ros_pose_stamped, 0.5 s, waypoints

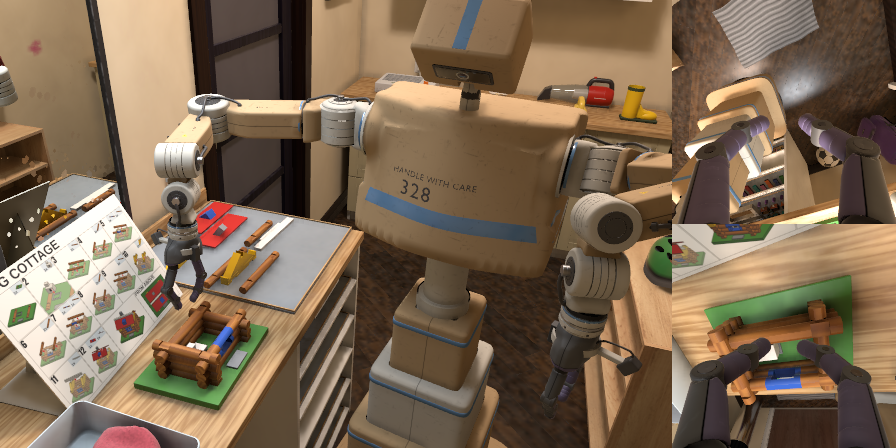R 378 -458 125, 13 4 -99, -99 8 -13, 25, tips 0 -21 146, 0 21 146. L 372 289 208, 0 0 -100, 97 -25 0, 29, tips 0 23 146, 0 -22 147. Base. Camera 1085 264 841, -78 -40 -48, -47 88 3
right_pose: {position: {x: 0.3784, y: -0.4581, z: 0.1255}, orientation: {x: -0.679, y: 0.731, z: -0.031, w: 0.063}}
right_gripper: {position: 0.0252}
right_thumb: {thumb_x: 0.0000, thumb_y: -0.0212, thumb_z: 0.1459}
right_index: {index_x: 0.0000, index_y: 0.0205, index_z: 0.1464}
left_pose: {position: {x: 0.3715, y: 0.2886, z: 0.2077}, orientation: {x: -0.791, y: -0.611, z: 0.000, w: 0.001}}
left_gripper: {position: 0.0286}
left_thumb: {thumb_x: 0.0000, thumb_y: 0.0229, thumb_z: 0.1457}
left_index: {index_x: 0.0000, index_y: -0.0223, index_z: 0.1468}
base: {forward: 0.0000, left: 0.0000, turn_left: 0.000}

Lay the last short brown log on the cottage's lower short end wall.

right_pose: {position: {x: 0.2105, y: -0.5472, z: 0.1124}, orientation: {x: -0.471, y: 0.881, z: -0.007, w: 0.039}}
right_gripper: {position: 0.0250}
right_thumb: {thumb_x: 0.0000, thumb_y: -0.0213, thumb_z: 0.1459}
right_index: {index_x: 0.0000, index_y: 0.0200, index_z: 0.1463}
left_pose: {position: {x: 0.3716, y: 0.2887, z: 0.2076}, orientation: {x: -0.791, y: -0.611, z: 0.000, w: 0.001}}
left_thumb: {thumb_x: 0.0000, thumb_y: 0.0226, thumb_z: 0.1457}
left_index: {index_x: 0.0000, index_y: -0.0224, index_z: 0.1467}
